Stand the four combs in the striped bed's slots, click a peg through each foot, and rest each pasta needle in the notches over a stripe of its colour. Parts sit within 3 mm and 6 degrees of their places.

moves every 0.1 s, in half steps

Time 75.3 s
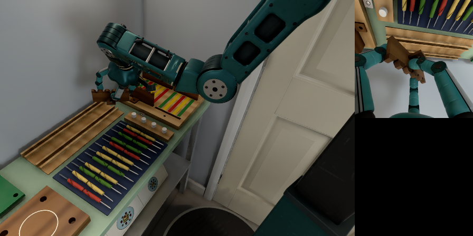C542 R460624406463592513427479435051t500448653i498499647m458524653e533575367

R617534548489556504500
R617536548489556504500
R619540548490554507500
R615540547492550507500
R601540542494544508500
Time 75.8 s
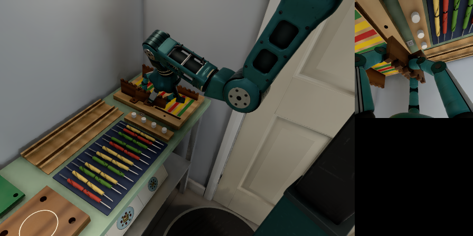C542 R493635419466591522406469483051t500448653i498499647m458524653e550579365

R582542534495536506500
R551546519498522503500
R522546507
R504530501
hold
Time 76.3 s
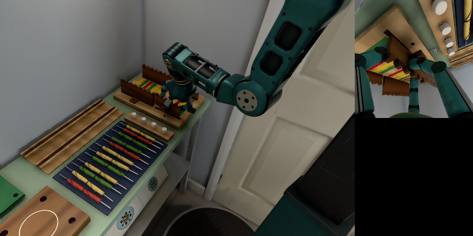C542 R505645424467591526406466500051t500448653i498499647m458524653e554580364

hold
hold
R502508501499500502500
R502516504
R502518504
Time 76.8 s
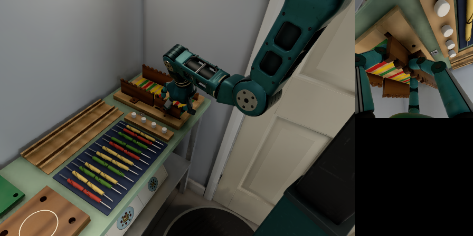C542 R505646424467591525406466500051t500448653i498499647m458524653e554580364

R500514503
R502508501
R502502504
hold
R502500504
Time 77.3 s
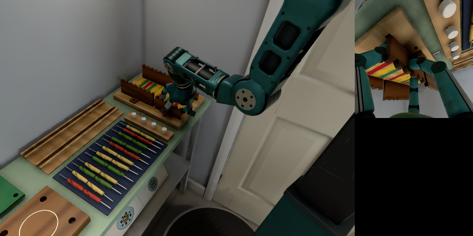C542 R506649425467591525406466500051t500448653i498499647m458524653e554580364

R502502504
R502502504
R502502504
hold
R504502498503500500500m500500499
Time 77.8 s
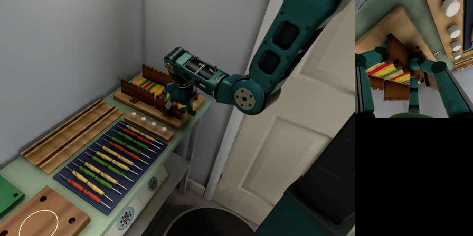C542 R506649426467591525406465500051t500449653i498499647m458524653e554580365

R506502495504500498500
R507504490504500495500
R506502492
R505504494499500494500m502499500
R501504498498500493500m503498501
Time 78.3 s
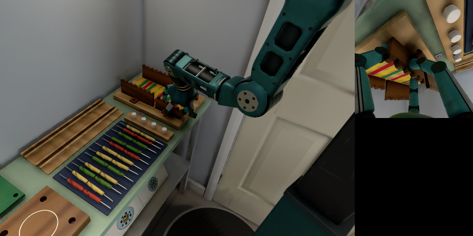C542 R507650425469591527405468500052t500449653i498499647m457525652e555580363

R498506499498500493500
R498506499496500495500
R500504500496500495500
R500504500496500495500
R500508500496500495500
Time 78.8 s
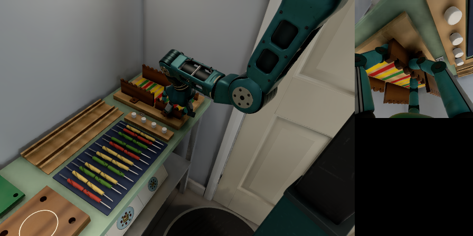C542 R507651425474593525404473500051t500449653i498499647m458524653e552580366

R500510500
R500512500497500498500m501499499
R499514502
R499514502m502499498
Rm503498498
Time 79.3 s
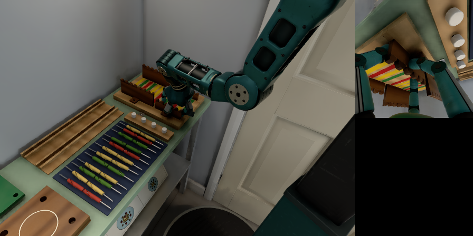C542 R507652425477594523403476501051t500450652i498499647m457525652e550579368

Rt500499501m504498499
R498512499500500503500m505497500
hold
R500512500
Ri507504506m500500501
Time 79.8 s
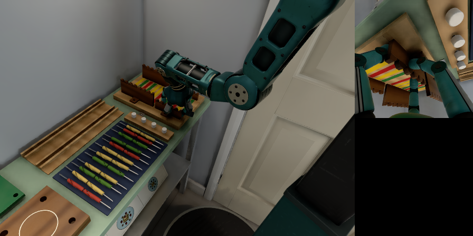C542 R507652425478595524403477500050t500450652i498499647m458524652e549579368

Ri509505507m500500502
Ri512507507
Ri509505505
R497512500i502501502m500500499
Ri498499500
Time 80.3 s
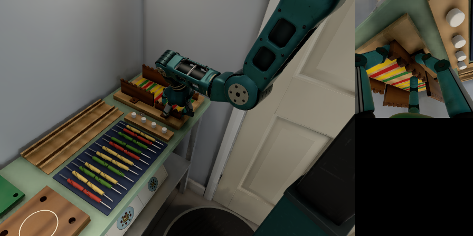C542 R507652425478595524403477501055t500451652i510506655m458524654e549579368

Ri494497498m500500499
Ri493496497
Ri497498498
Ri501500500
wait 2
R499504504499500504500
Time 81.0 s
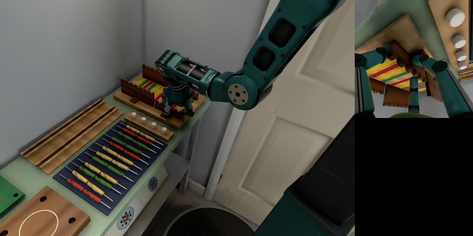C542 R507652425478595524403478501052t500451652i505503653m458524653e549579368

R502494507499500502500
R502480507
R500466503
R500448500i501501499
R500436500
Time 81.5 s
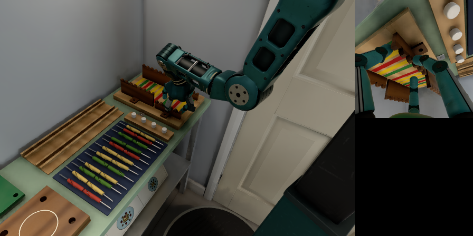C542 R507646426478595523403477501054t500449653i506503653m458524653e550579367

R499454502
R499482502
hold
hold
Rt500512499i507504500m508495500
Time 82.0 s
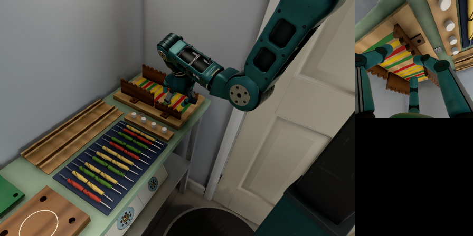C542 R507640426478595523403477501054t500449653i507504653m458524653e551579367

Rm511494501
Ri507504500m510494501
Rt500503500i507504499m510494500
Ri507504499m509495499
Ri508505500m507496499
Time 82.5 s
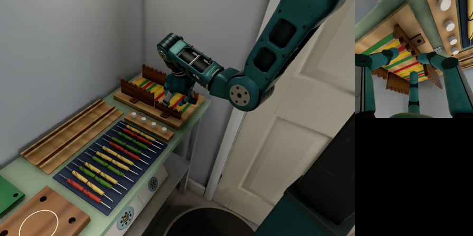C542 R507640426478595523403477501043t500461652i516509651m472516653e551579367

Ri507504501
Ri505503501
hold
hold
R490492500501492496500
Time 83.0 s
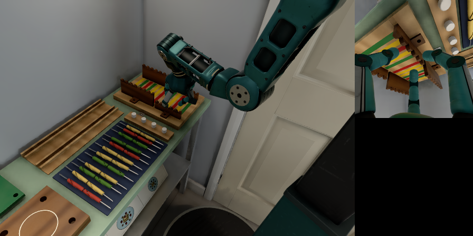C542 R507640426478595523403477500046t500461653i523513652m476514653e551579367

R476488499500484493500
R460492497500472487500
R449500494498460483500
R442504494497450480500
R439506494497446478500
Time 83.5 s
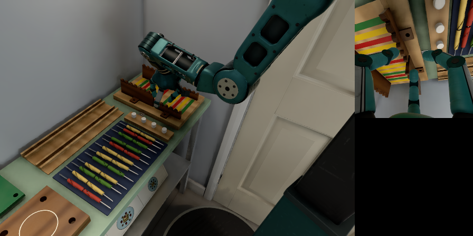C542 R497639425483597517404488474046t500461653i523513652m476514653e543577371

R441508495496442479500
R441508498494442481500
R441508498493442482500
R438506496492442484500
R442508494490448487500
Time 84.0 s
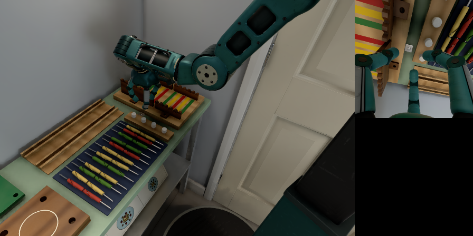C542 R481641423496600505432501426046t500461653i523513652m476514653e529572375

R448510496490454490500
R462518497493466492500
R475524496497480498500
R488518499498492499500
R496506499
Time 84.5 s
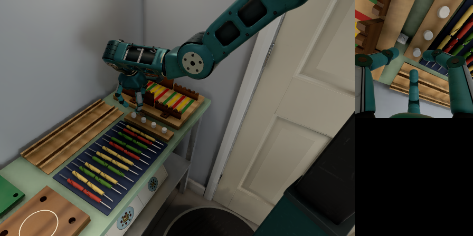C542 R473645422501600500450500414046t500461653i523513652m476514653e520567378

hold
hold
R504514501
R506528502
R508536503
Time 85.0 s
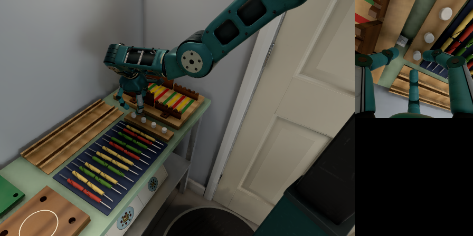C542 R474648422501600500449500414046t500461653i523513652m476514653e519566379

R503536502
R502534501
R500526500
R500514500
R500504500502498501500
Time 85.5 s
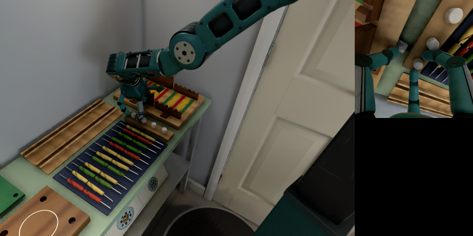C542 R475655423501600500449500414046t500461653i523513652m476514653e515563381

hold
hold
Ri493496501m508495500
Rm507496501
Ri493496501m507496501
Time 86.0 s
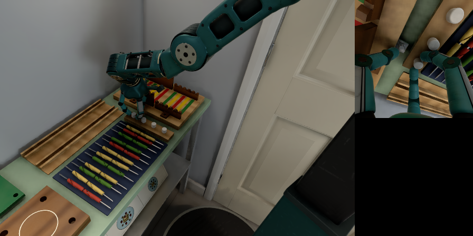C542 R474655423500600500450500413037t500461653i518511654m482511653e516564381

Ri491495499m508495499
Ri490494498m510494498
Ri489494497m510494497
Ri488493495m511494497
Rm512493496
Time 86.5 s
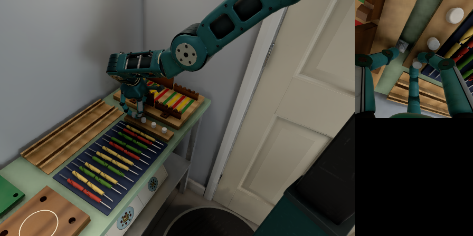C542 R474655423500600500450500413032t500461653i515508655m485509655e516564381

Rm512493495
Ri489494495
hold
hold
R503498500
R503492500
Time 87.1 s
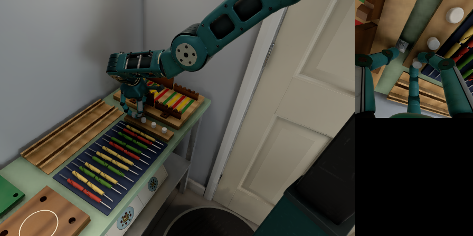C542 R474655423500600500450500413032t500461653i515508655m485508655e516564380

R500484500
R500474500
R500470500
R501470498
R500480500
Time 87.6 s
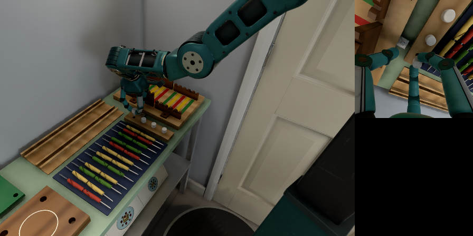C542 R475649423500600501450500413032t500461653i515509655m485508655e520567378

hold
hold
hold
R498480509
R496460522
